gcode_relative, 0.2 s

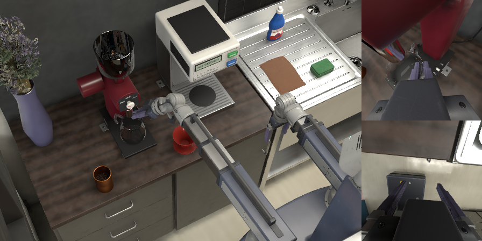R 464 -171 32, 0 0 -100, 0 -100 0, 80. L 785 328 109, 52 53 -68, 71 -71 -1, 10. Camera -374 741 1856, 49 -27 -83, -47 -88 1

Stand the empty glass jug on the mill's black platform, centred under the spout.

T1 G91 G1 X0.0 Y0.5 Z0.2
T2 G91 G1 X0.2 Y0.3 Z-0.9 A-0.2 B0.1 C-0.1 S26.7
